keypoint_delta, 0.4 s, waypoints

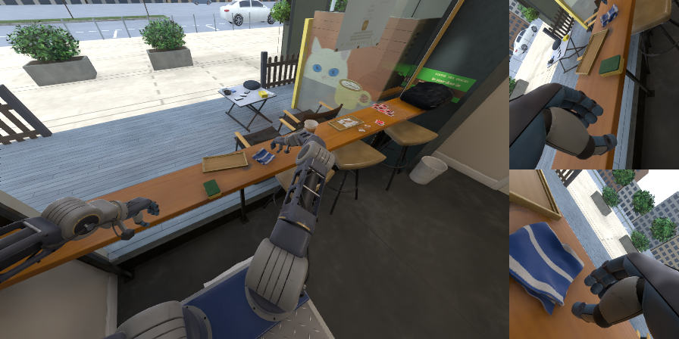R 128 665 819, -17 97 17, -70 -24 67, 24, tips 13 21 104, 18 58 105, 3 57 105, -10 58 102. L -344 516 277, 0 100 0, -23 0 -97, 28, tips 12 -19 104, 18 -60 105, 3 -59 105, -10 -60 102. Head -28 46. Camera 713, 0 72 70, 100 0 0

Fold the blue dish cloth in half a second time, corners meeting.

R479492527544498458534518463t500500500i500500500m500500500r500500500 L500500500499500495501500504t500500500m500499500
